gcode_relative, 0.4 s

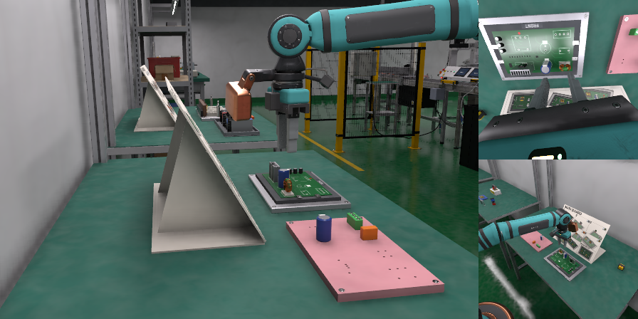R 751 -209 125, 0 0 -100, -7 100 0, 37. Camera 1104 711 321, -25 -94 -22, -96 26 -1

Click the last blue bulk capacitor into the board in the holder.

G91 G1 X12.3 Y87.4 Z-15.4 A0.3 B-0.3 C27.5 S36.5
